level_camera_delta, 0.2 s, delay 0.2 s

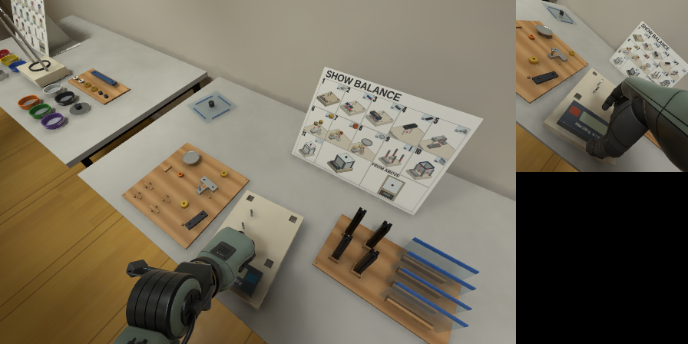R -82 570 175, -1 100 0, 50 0 87, 48, tips 20 10 148, 19 101 150, 8 53 89, -13 49 79. Base. Camera 661, -2 79 61, 100 3 0

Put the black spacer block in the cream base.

R501488500500500500499t499500500i500501500m500500500r500500500
